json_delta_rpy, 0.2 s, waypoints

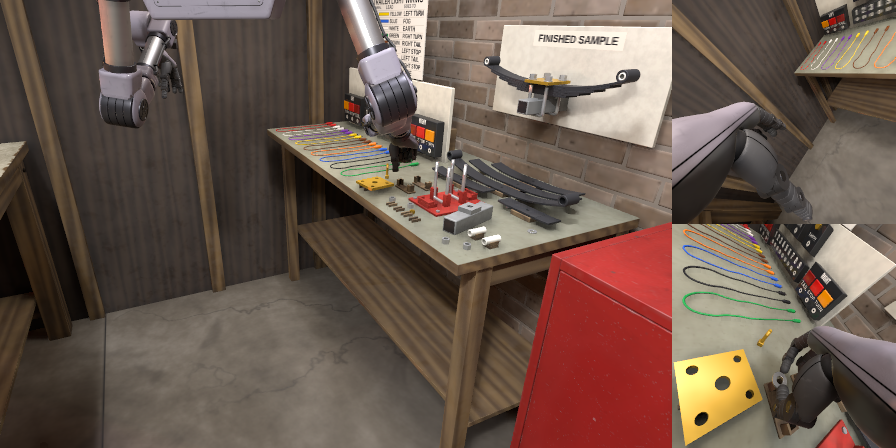R 331 -424 917, 0 0 -100, 94 -35 0, 7, tips 15 30 108, 22 60 109, 5 44 63, -12 42 56, -28 39 51. L 439 298 1142, 0 0 -100, -100 0 0, 96, tips 15 12 123, 26 -105 124, 5 -106 125, -16 -106 122, -40 -102 103. Base. Camera -1033 -262 1353, 91 2 -41, 2 -100 -1

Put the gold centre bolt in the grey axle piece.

{"right": {"position": {"x": -58.9, "y": 29.5, "z": -3.0}, "rotation": {"roll": 0.0, "pitch": 0.0, "yaw": -16.5}, "grip": 0.00, "thumb": {"thumb_x": 1.5, "thumb_y": 4.8, "thumb_z": -2.2}, "index": {"index_x": 0.1, "index_y": -4.6, "index_z": -2.1}, "middle": {"middle_x": 0.0, "middle_y": 0.3, "middle_z": -0.1}, "ring": {"ring_x": 0.2, "ring_y": -0.6, "ring_z": 0.2}, "little": {"little_x": 0.2, "little_y": 0.2, "little_z": -0.3}}, "left": {"position": {"x": 0.2, "y": 0.1, "z": 0.0}, "rotation": {"roll": 0.1, "pitch": 0.0, "yaw": 0.0}}, "base": {"forward": 0.1, "left": -0.1, "turn_left": 0.0}}
